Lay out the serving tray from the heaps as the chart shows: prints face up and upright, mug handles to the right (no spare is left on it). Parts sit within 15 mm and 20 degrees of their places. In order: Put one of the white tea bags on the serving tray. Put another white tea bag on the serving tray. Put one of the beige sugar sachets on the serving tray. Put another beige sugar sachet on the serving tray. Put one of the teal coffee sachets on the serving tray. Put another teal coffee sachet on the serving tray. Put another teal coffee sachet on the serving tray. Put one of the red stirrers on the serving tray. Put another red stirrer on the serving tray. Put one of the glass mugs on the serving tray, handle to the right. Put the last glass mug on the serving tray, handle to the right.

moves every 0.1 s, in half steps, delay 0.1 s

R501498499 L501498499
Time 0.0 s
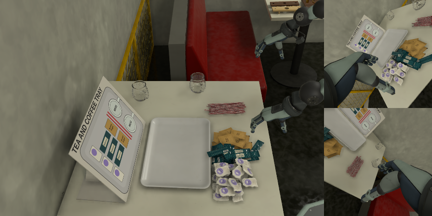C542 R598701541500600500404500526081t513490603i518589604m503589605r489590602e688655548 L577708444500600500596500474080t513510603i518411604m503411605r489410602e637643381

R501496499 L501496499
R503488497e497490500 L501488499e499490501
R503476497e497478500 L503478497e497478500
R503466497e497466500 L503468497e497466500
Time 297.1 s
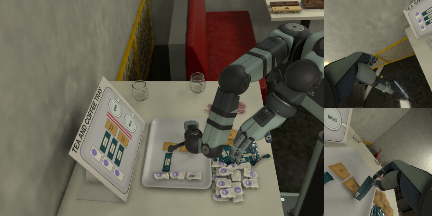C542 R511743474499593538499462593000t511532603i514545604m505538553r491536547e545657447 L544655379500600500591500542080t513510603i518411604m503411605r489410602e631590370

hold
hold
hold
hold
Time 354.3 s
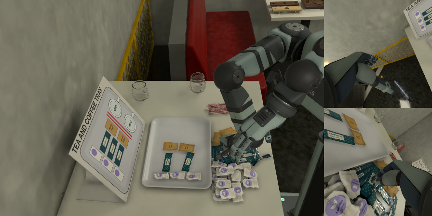C542 R546762466499600505474495596000t511536605i514543605m505538553r492536547e542656451 L544655379500600500591500542080t513510603i518411604m503411605r489410602e631590370

hold
hold
hold
hold
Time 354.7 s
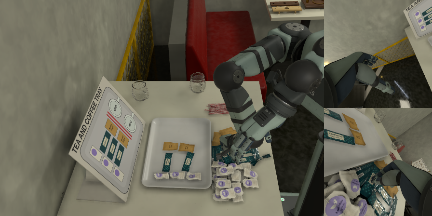C542 R546762466499600505474495596000t511536605i514543605m505538553r492536547e542656451 L544655379500600500591500542080t513510603i518411604m503411605r489410602e631590370

hold
hold
hold
hold
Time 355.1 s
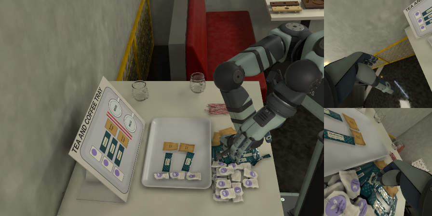C542 R546762466499600505474495596000t511536605i514543605m505538553r492536547e542656451 L544655379500600500591500542080t513510603i518411604m503411605r489410602e631590370

hold
hold
hold
hold
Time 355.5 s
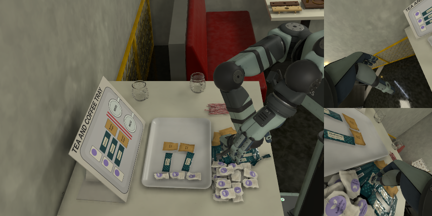C542 R546762466499600505474495596000t511536605i514543605m506538553r492536547e542656451 L544655379500600500591500542080t513510603i518411604m503411605r489410602e631590370

hold
hold
hold
hold
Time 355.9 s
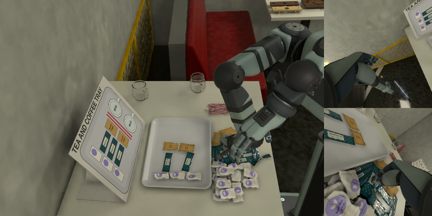C542 R546762466499600505474495596000t511536605i514543605m505538553r492536547e542656451 L544655379500600500591500542080t513510603i518411604m503411605r489410602e631590370

hold
hold
hold
hold
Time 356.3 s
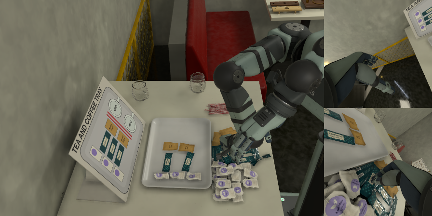C542 R546762466499600505474495596000t511536605i514543605m505538553r492536547e542656451 L544655379500600500591500542080t513510603i518411604m503411605r489410602e631590370

hold
hold
hold
hold
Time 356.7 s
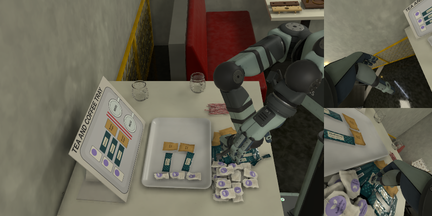C542 R546762466499600505474495596000t511536605i514543605m505538553r492536547e542656451 L544655379500600500591500542080t513510603i518411604m503411605r489410602e631590370

hold
hold
hold
hold
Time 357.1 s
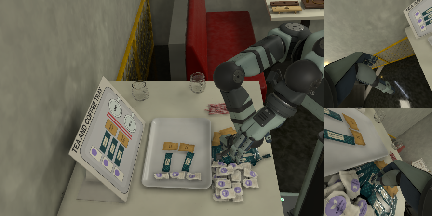C542 R546762466499600505474495596000t511536605i514543605m505538553r492536547e542656451 L544655379500600500591500542080t513510603i518411604m503411605r489410602e631590370

hold
hold
hold
hold
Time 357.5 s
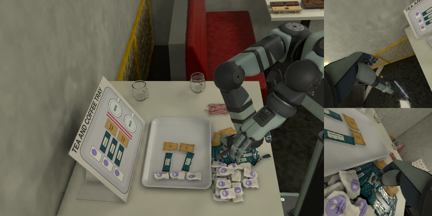C542 R546762466499600505474495596000t511536605i514543605m505538553r492536547e542656451 L544655379500600500591500542080t513510603i518411604m503411605r489410602e631590370

hold
hold
hold
hold
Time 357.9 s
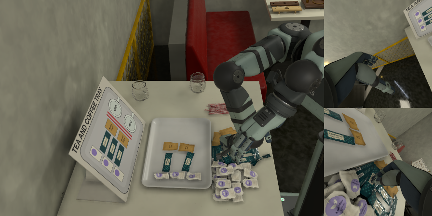C542 R546762466499600505474495596000t511536605i514543605m506538553r492536547e542656451 L544655379500600500591500542080t513510603i518411604m503411605r489410602e631590370

hold
hold
hold
hold
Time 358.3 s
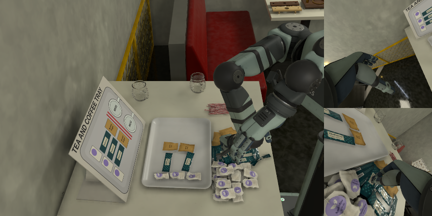C542 R546762466499600505474495596000t511536605i514543605m505538553r492536547e542656451 L544655379500600500591500542080t513510603i518411604m503411605r489410602e631590370

hold
hold
hold
R503488503
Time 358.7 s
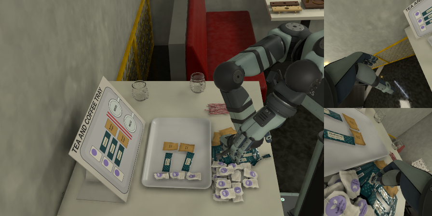C542 R546762466499600505474495596000t511536605i514543605m505538553r492536547e542656451 L544655379500600500591500542080t513510603i518411604m503411605r489410602e631590370

R506476503t503515495
R517470506t502506498i501495498m500499502r500499502
R527470511500502500500t502505498m500498506r500499504
R532478511501510501500t502497499i500503500m500499506r500497506
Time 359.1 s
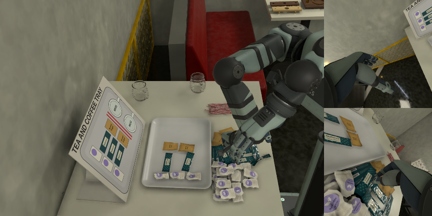C542 R548758467499600505474495596000t511536605i514543606m506538553r492536547e542653451 L544655379500600500591500542080t513510603i518411604m503411605r489410602e631590370

R534488509503520500500t501493499i499506500m500499507r500498506
R537496507503526500500t501490500i499509500m500500505r500499505
R535500508503528500500t500488500i498512500
R531502506503526500500t500488500i499512500
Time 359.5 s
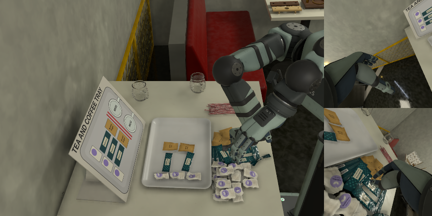C542 R555755469499600507489493599002t513529605i514550605m506536561r492533554e541652452 L545655379500600500591500542080t513510603i518411604m503411605r489410602e631590370

R525502506503520500500t500488500i499512500
R515500505500510500500t500488500i500512500
Rt500488500i500512500
Rt500487500i500512500
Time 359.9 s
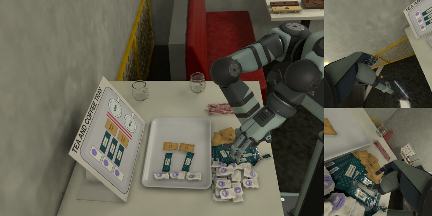C542 R560756469500600508501492600023t512515605i513564606m506536562r492534555e540654454 L544655379500600500591500542080t513510603i518411604m503411605r489410602e631590370

Rt500490500i500510500
Ri500506500
hold
Rt500498500i500502500
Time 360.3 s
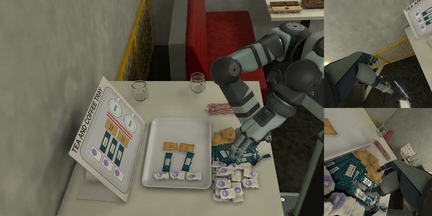C542 R560756469500600508501492600039t512504605i513575606m506536562r492534555e540653454 L544655379500600500591500542080t513510603i518411604m503411605r489410602e631590370

Rt500495500i500505500
Rt500491499i500510499
Rt500488499i500511499
Ri500509498
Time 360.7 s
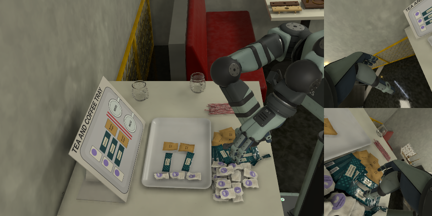C542 R559756469500600508501492600049t512498605i512583605m506536562r492534555e540653454 L544655379500600500591500542080t513510603i518411604m503411605r489410602e631590370

hold
Rt500498499
hold
hold
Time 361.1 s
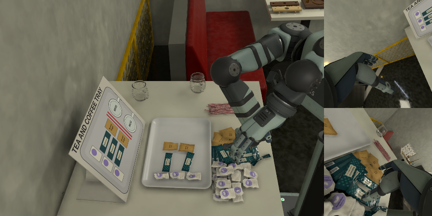C542 R559756469500600508501492600059t512490603i512588604m506536562r492534555e540653454 L544655379500600500591500542080t513510603i518411604m503411605r489410602e631590370

hold
R500506503t500508501i500496501
R500512503t500511497i500493500
R503514503t500514492i500490496
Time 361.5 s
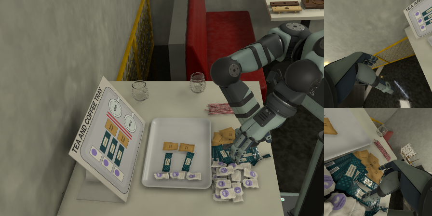C542 R559757470500600508501492600055t512493604i512585605m506536562r492534555e540654454 L545655379500600500591500542080t513510603i518411604m503411605r489410602e631590370

R503512503t500513488i500490490
R501512504t501511489i500491487
R500512503t501509494i501491490
R500514503t501504497i501492494
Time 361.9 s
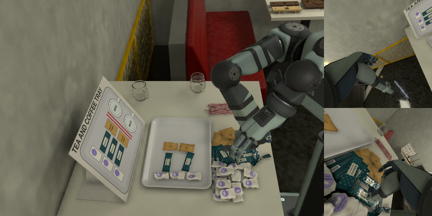C542 R559760470500600508501492600032t513509592i513571595m506536562r492534555e540656453 L544655379500600500591500542080t513510603i518411604m503411605r489410602e631590370

R501512504t500503499i500496498
R503508503t500502500i500497500
R501504501t500502500i500499500
Rt500501500
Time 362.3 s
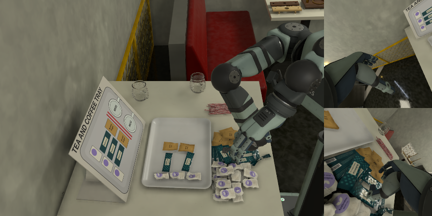C542 R559762470500600508501492600025t513513591i513565592m506536562r492534555e540659453 L544655379500600500591500542080t513510603i518411604m503411605r489410602e631590370

Ri500498500
Ri500498500m500500499r500500499
Rt500499500i500499500m499500500r500500501
Rt500501500i500501500
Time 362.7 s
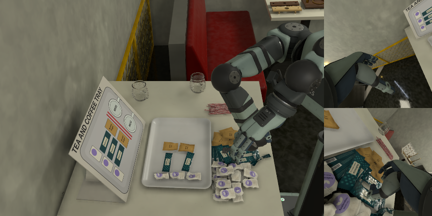C542 R559762470500600508501492600023t513514591i513563591m506536562r492534555e540659453 L544655379500600500591500542080t513510603i518411604m503411605r489410602e631590370

Ri500501500m500500501r500500501
Rt500501500
hold
hold
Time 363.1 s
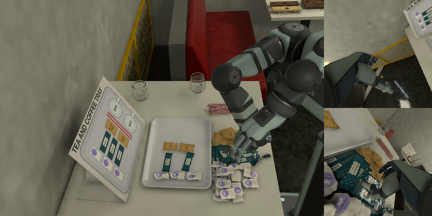C542 R559762470500600508501492600023t513515591i513564591m505536562r492534556e540659453 L544655379500600500591500542080t513510603i518411604m503411605r489410602e631590370

hold
hold
hold
hold
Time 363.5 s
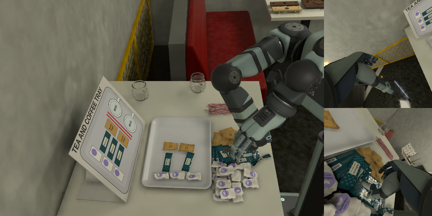C542 R559762470500600508501492600023t513515591i513564591m505536563r492534556e540659453 L544655379500600500591500542080t513510603i518411604m503411605r489410602e631590370

hold
hold
hold
hold
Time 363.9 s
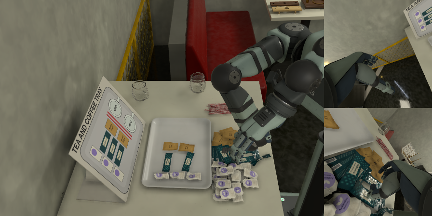C542 R559762470500600508501492600023t513515591i513564591m505536563r492534556e540659453 L544655379500600500591500542080t513510603i518411604m503411605r489410602e631590370

hold
hold
hold
hold
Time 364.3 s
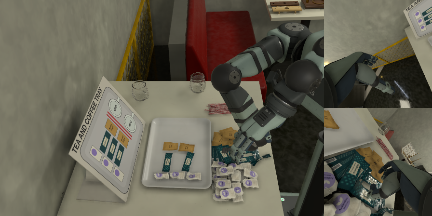C542 R559762470500600508501492600023t513515591i513564591m505536563r492534556e540659453 L544655379500600500591500542080t513510603i518411604m503411605r489410602e631590370

hold
hold
hold
hold
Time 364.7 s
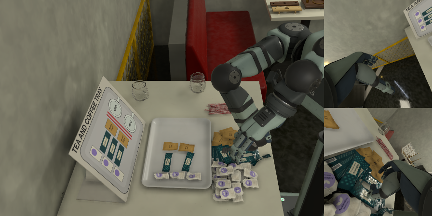C542 R559762470500600508501492600023t513515591i513564591m505536563r492534556e540659453 L544655379500600500591500542080t513510603i518411604m503411605r489410602e631590370

hold
hold
hold
hold
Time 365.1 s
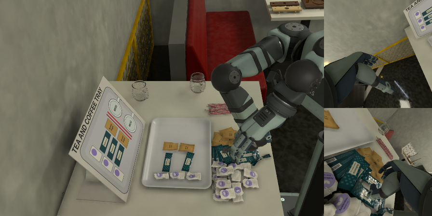C542 R559762470500600508501492600023t513515591i513564591m505536563r492534556e540659453 L544655379500600500591500542080t513510603i518411604m503411605r489410602e631590370

hold
hold
hold
hold
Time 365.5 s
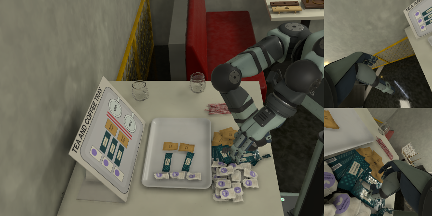C542 R559762470500600508501492600023t513515591i513564591m505536563r492534556e540659453 L544655379500600500591500542080t513510603i518411604m503411605r489410602e631590370

hold
hold
hold
hold
hold
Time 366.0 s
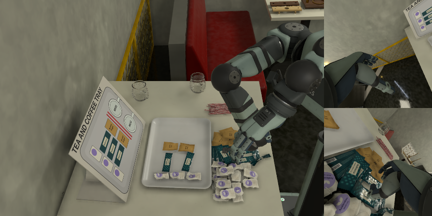C542 R559762470500600508501492600023t513515591i513564591m505536563r492534556e540659453 L544655379500600500591500542080t513510603i518411604m503411605r489410602e631590370

hold
hold
hold
hold
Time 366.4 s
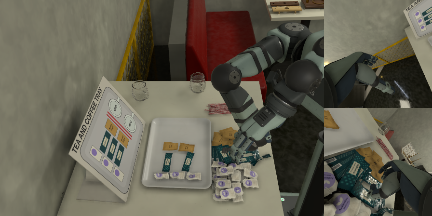C542 R559762470500600508501492600023t513515591i513564591m505536563r492534556e540659453 L544655379500600500591500542080t513510603i518411604m503411605r489410602e631590370

R498510504497500500500
R498520507
R498522507497502500500
R500518503497500500500
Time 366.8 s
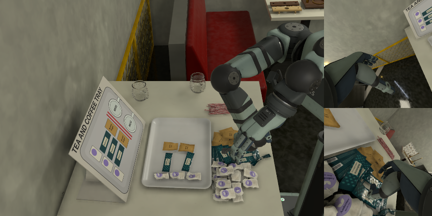C542 R559764471500600507501493600023t513515591i513564591m505536563r492534556e540660454 L545655379500600500591500542080t513510603i518411604m503411605r489410602e631590370

R500514503
R501514501t500501500i500498500
Rm500500499r500500499
R503504500m500500498r500500498
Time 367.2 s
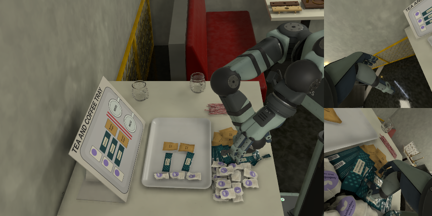C542 R559768471500600506501494600023t513515591i513564591m505536563r492534556e540663454 L544655379500600500591500542080t513510603i518411604m503411605r489410602e631590370

Rt500502500i500498500m500501500r500501500
R501502501t500501500m500500501r500500501
Rm500500499r500500499
Rt501501500i501497500m500500501r500500501
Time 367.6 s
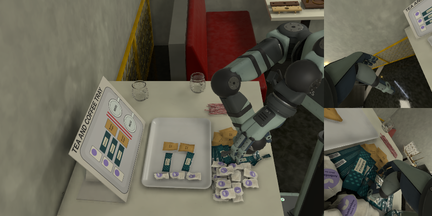C542 R559769471500600506501494600020t513516591i514561591m505537562r492534555e541664453 L544655379500600500591500542080t513510603i518411604m503411605r489410602e631590370

Rt501503500i500499500
Rt500502500i500498500m499500500r499500500
Rt500501500m499500500r499500500
Rm500500499r500499500
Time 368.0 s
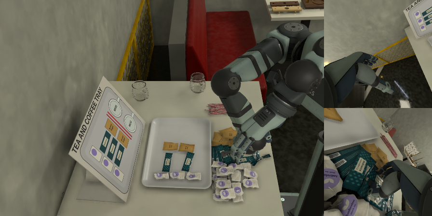C542 R559769471500600506501494600017t514518591i514559591m505537563r492534556e541664453 L544655379500600500591500542080t513510603i518411604m503411605r489410602e631590370

Rt500501500i500498500r501500499
Ri500499500m501500500r501500500
Ri500499500
Rt500502499i500498499m500500499r500500499
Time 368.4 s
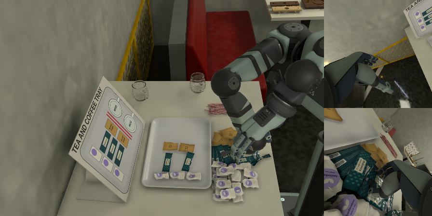C542 R559769471500600506501494600015t514519591i514558591m505537562r492534555e541664453 L544655379500600500591500542080t513510603i518411604m503411605r489410602e631590370

Rm500500498
Rr500500498
Ri500499500m500500498
hold
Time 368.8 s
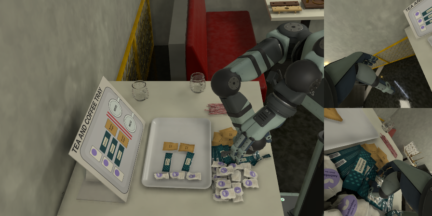C542 R559769471500600506501494600013t514521590i514556591m505537560r492534554e541664453 L544655379500600500591500542080t513510603i518411604m503411605r489410602e631590370

Rt500501500
Ri500499500
Rr500501499
hold
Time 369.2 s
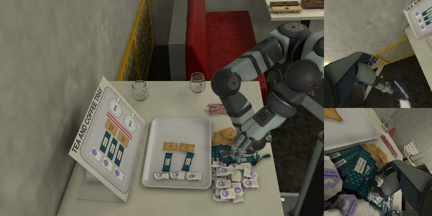C542 R559769471500600506501494600012t514522590i514556591m505537559r492534553e541664453 L544655379500600500591500542080t513510603i518411604m503411605r489410602e631590370

Rt500501500i500499500
hold
hold
Ri500499500
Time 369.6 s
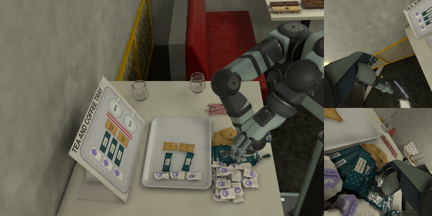C542 R559769471500600506501494600010t514523590i515555591m505537559r492535552e541664453 L544655379500600500591500542080t513510603i518411604m503411605r489410602e631590370

hold
Rt500501500
hold
hold
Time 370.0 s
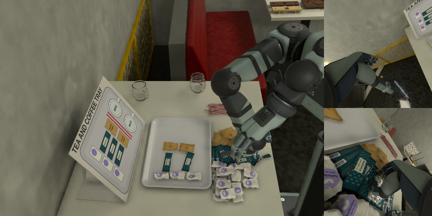C542 R559769471500600506501494600010t514523590i515554591m505537559r492535552e541664453 L544655379500600500591500542080t513510603i518411604m503411605r489410602e631590370

Rr500499501
Rm500500501
hold
hold
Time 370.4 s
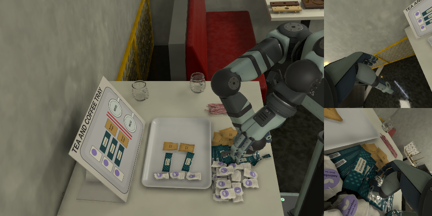C542 R559769471500600506501494600009t514524590i515554591m505537559r492534553e541664453 L544655379500600500591500542080t513510603i518411604m503411605r489410602e631590370

Rm500500501r500500501
hold
hold
hold
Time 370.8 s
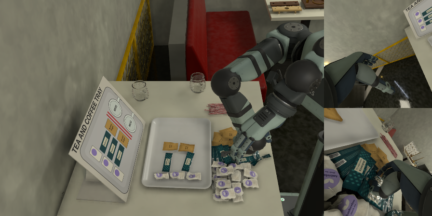C542 R559769471500600506501494600009t514524590i515554591m505537560r492534554e541664453 L544655379500600500591500542080t513510603i518411604m503411605r489410602e631590370

Rm500500501
hold
hold
Rt501499501
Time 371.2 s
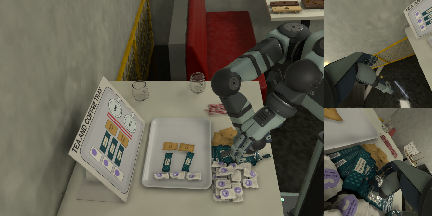C542 R559769471500600506501494600009t514524590i515554591m505536561r492534554e541664453 L544655379500600500591500542080t513510603i518411604m503411605r489410602e631590370

hold
hold
hold
hold
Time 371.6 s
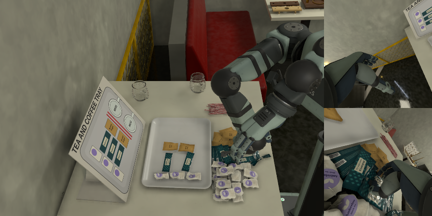C542 R559769471500600506501494600009t515523591i515554591m505536561r492534554e541664453 L544655379500600500591500542080t513510603i518411604m503411605r489410602e631590370

hold
hold
hold
hold
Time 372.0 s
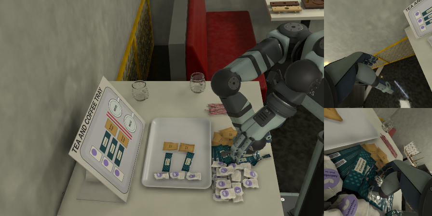C542 R559769471500600506501494600009t515523591i515554591m505536561r492534554e541664453 L544655379500600500591500542080t513510603i518411604m503411605r489410602e631590370

hold
hold
hold
hold
